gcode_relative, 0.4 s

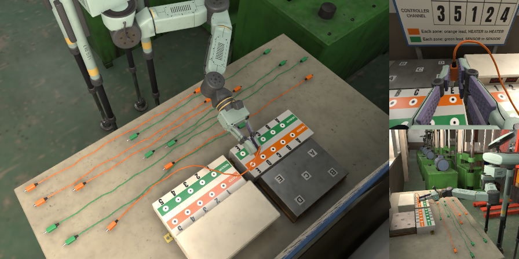R 870 81 159, 97 -8 -21, -8 -100 1, 13. Base. Camera 1114 -344 1009, -41 32 -86, 60 80 1

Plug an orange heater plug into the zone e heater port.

G91 G1 X-0.4 Y1.9 Z-32.6 A0.0 B-0.1 C3.2 S0.4
